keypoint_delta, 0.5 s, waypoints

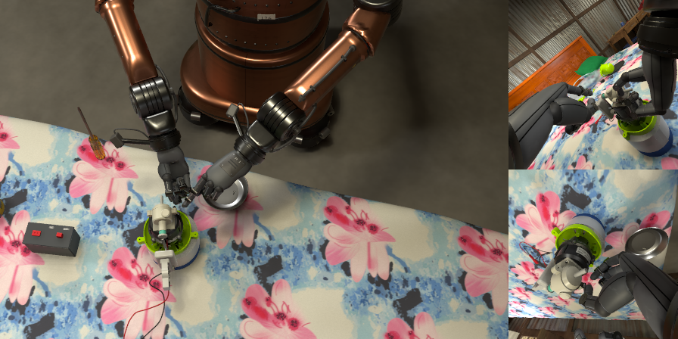R -152 1100 480, 17 13 -98, 22 96 17, 5, tips 15 27 90, 15 52 92, 6 37 62, -8 34 56. L -90 1064 487, -41 89 -19, 57 42 71, 0, tips 19 -59 89, 18 -91 103, 4 -28 60, -7 -24 57. Camera 1273, 1 89 45, 100 -1 0

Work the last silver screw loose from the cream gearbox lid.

R500500500499496499501504501t500500500i500500500m500500500r500500499 L445499496563510472552515483t499500500i500499500m500495494r499495494
